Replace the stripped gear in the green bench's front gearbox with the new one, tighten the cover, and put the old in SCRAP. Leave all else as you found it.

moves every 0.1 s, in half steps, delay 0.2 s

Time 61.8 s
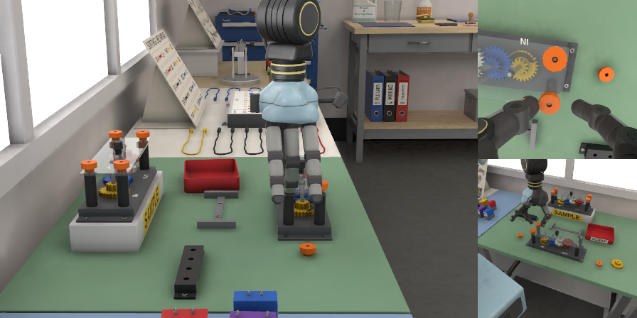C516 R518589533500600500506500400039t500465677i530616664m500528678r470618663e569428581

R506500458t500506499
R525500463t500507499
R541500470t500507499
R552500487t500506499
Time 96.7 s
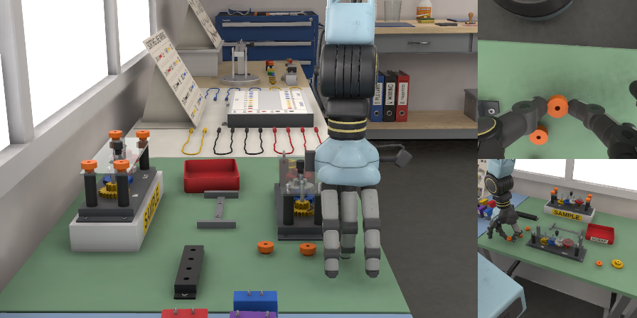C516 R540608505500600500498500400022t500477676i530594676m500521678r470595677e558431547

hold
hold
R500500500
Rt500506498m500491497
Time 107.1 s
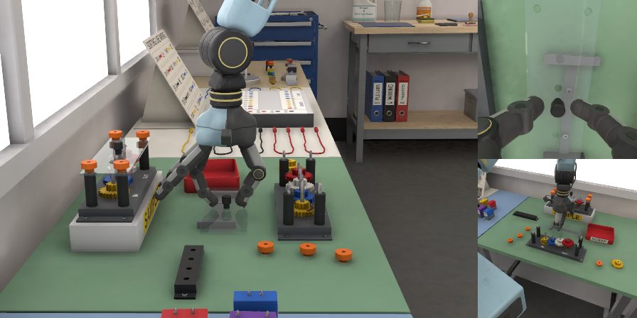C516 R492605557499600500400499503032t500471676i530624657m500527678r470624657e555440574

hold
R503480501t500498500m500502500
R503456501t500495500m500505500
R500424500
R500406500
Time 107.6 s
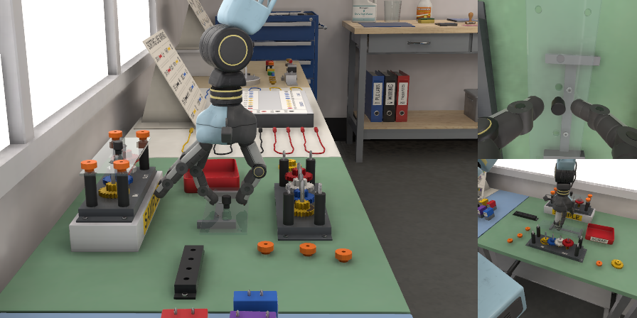C516 R492602557499600500400499503034t500471676i530624657m500528678r470624657e556439574

R498390501
R506390503
R536414523
R571446541
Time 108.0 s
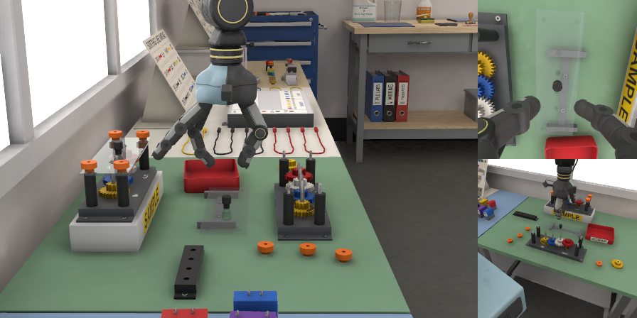C516 R492585557499600500400499503041t500467676i530624657m500531678r470624657e566428574

R593476556
R599498559e562464529
R599518559e550476532
R594534557500500500500
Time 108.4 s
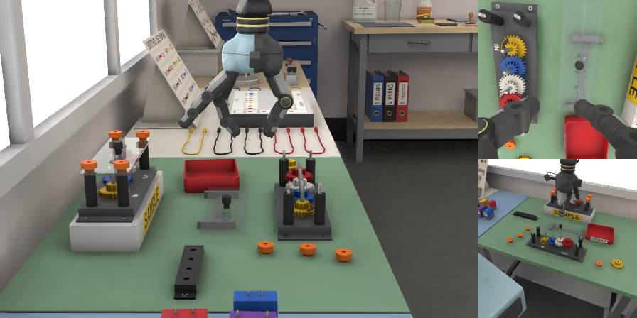C516 R507572566498600500400498503042t500467676i530624657m500532678r470625657e580416576

R579552547
R561564535
R534562520
R515548510
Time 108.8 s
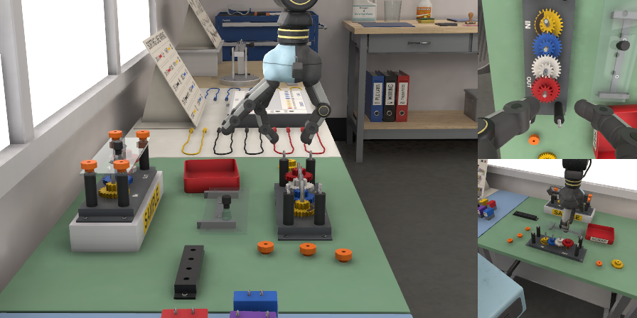C516 R523579575498600500400498502042t500467676i530624657m500532678r470625657e588413582

R504526503
hold
hold
hold
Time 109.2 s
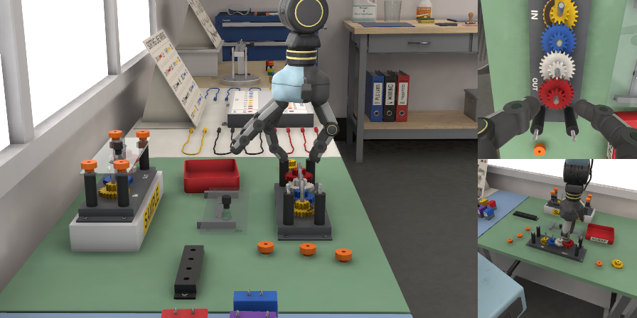C516 R528589578498600500400498503042t500467676i530624657m500532678r470625657e582417584

R500510500500514500500
R501520502500530500500
R501526502500536500500
R500524500500534500500
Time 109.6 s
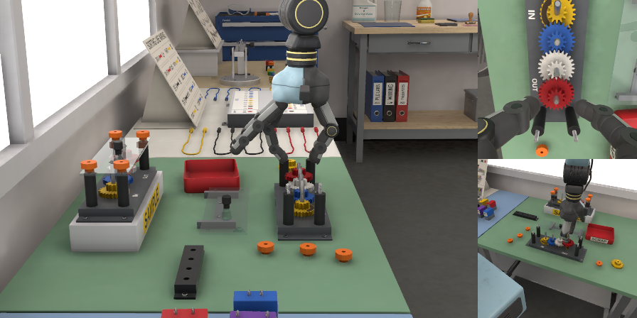C516 R528590578498600500400498509042t500467676i530624657m500532678r470625657e582417583

R500522500500520500500
R500518500
R500510500
R502504499500500500500
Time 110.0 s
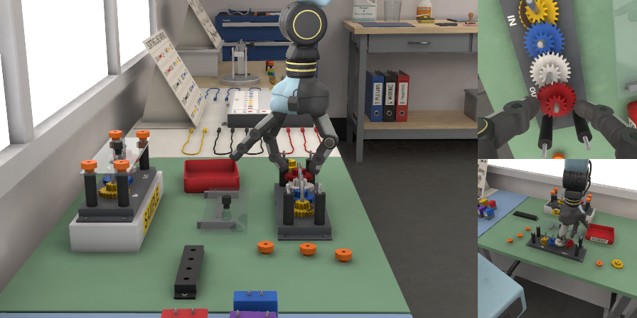C516 R528595578499600500404499528042t500467676i530624657m500532678r470625657e577420580

hold
hold
Rt500502500m500498500
Rt500506500m500495500
hold
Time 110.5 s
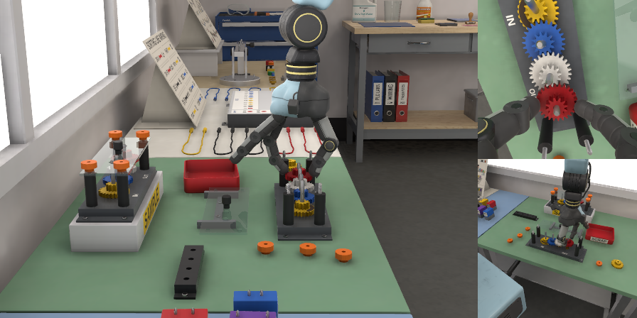C516 R528596578499600500404499528042t500467676i530624657m500532678r470625657e575421580

Rt500506500m500495500
Rt500506500m500499500
Rt500506500
Rt500502500m500501500
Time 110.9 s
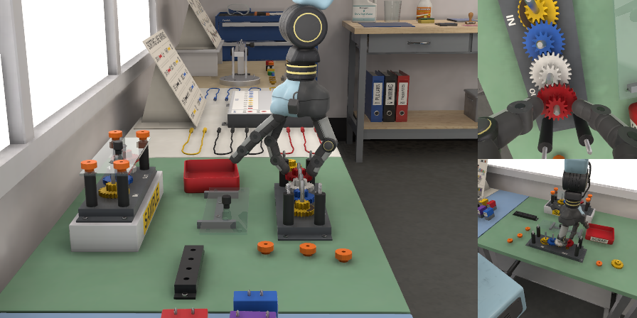C516 R528596578499600500404499528033t500472676i530624657m500528678r470625657e576421580

Rt500503499i500499501m500493498r500499501
Rt500505498i500493506m500487497r500494505
Rt500508497m500484496r500493506
Ri500492506r500492506
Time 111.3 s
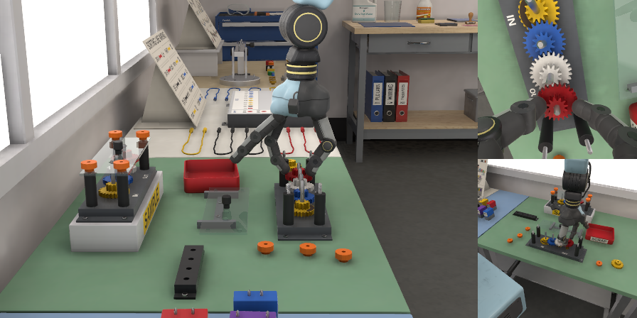C516 R528596578499600500404499528031t500474676i530624657m500528678r470624657e576421580

Ri500492506m500485495r500492506
Ri500492506r500492506
Ri500492505r500492505
Ri500492505r500492505
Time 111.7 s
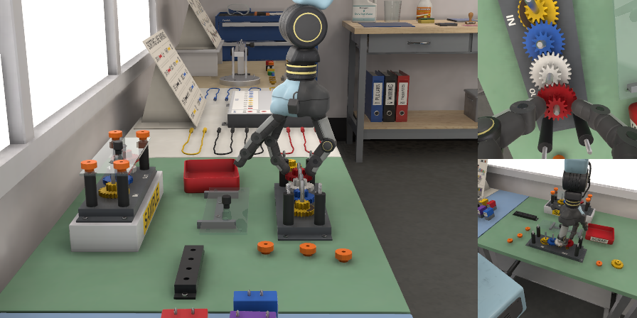C516 R528596578499600500404499528031t500474676i530614665m500528679r470614665e576421580

R500498500i500492505r500492505
R500488500i500492505r500492505
R500474500i500492504r500492505
R500464500
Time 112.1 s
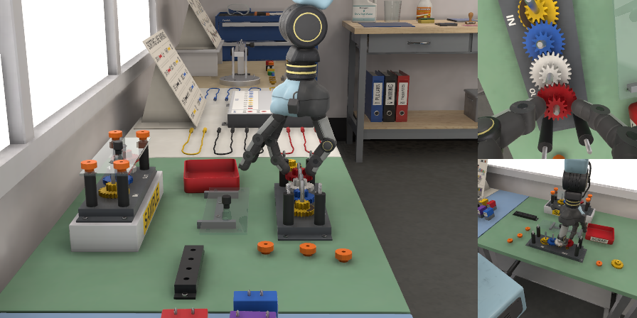C516 R528596578499600500404499528031t500474676i530604672m500528679r470605671e576421580

R498462501i500496502
R501460502i500496502r500499500
R497456506500504500500
R489456529500516500500
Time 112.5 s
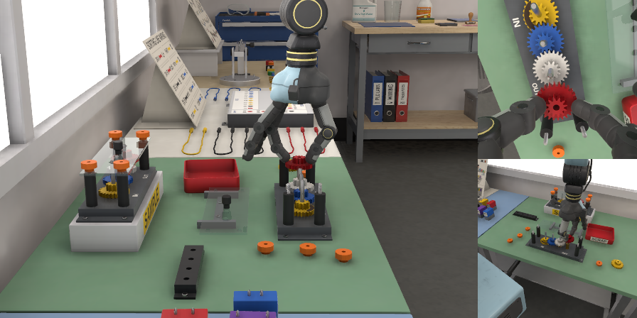C516 R528589578498600500404499528031t500474676i530597675m500528679r470598675e581417580

R478460558500530500500i500499500r500498501
R469478584499544498500e510506534
R463496598499554498500
R463514601500560500500
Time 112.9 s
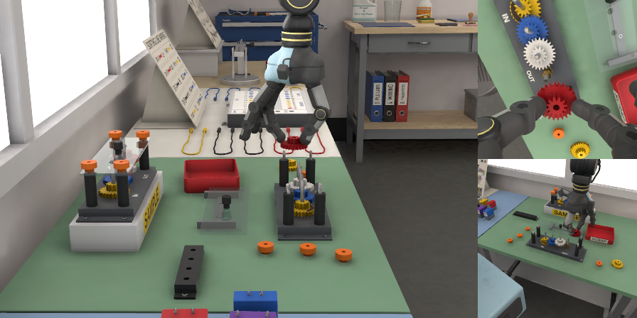C516 R525580586498600501409498542031t500474676i530594677m500528679r470597676e587413580

R463528598500562500500
R467546589500562500500
R471566578501560502500
R477582557501556502500
